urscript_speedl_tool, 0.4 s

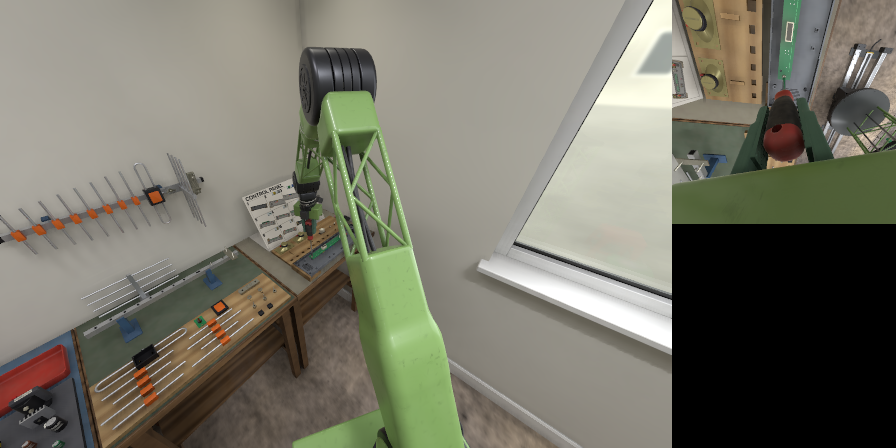R -116 592 805, 0 100 -1, 94 0 -33, 32. Base. Camera 760, 0 56 83, 100 0 0

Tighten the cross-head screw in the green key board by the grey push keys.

speedl(in_tool([0.002, 0.004, -0.002, 0.01, -0.01, -1.51]), a=5)
rq_move(254)
set_base([0.000, 0.000, 0.000])
